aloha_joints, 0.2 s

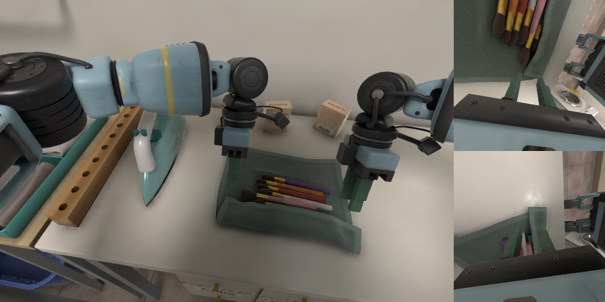R joints 132 35 -117 92 -58 88 -41, 457 -203 882, -46 1 -89, -89 0 46, 32. L joints 119 12 -98 75 116 -95 -27, 470 37 883, -46 0 -89, -89 0 46, 32. Torso joints 380. Base. Head 9 49. Camera 201 12 1279, 65 10 -75, 15 -99 0
[2.078, 0.218, -1.706, 1.317, 2.033, -1.665, -0.479, 0.29, 2.304, 0.606, -2.035, 1.606, -1.006, 1.536, -0.717, 0.29, 0.380, 0.000, 0.000, 0.000, 0.152, 0.849]

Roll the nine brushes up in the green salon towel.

[2.035, 0.173, -1.701, 1.187, 2.091, -1.748, -0.544, 0.29, 2.266, 0.560, -2.053, 1.508, -0.927, 1.607, -0.774, 0.29, 0.381, 0.000, 0.000, 0.000, 0.154, 0.849]
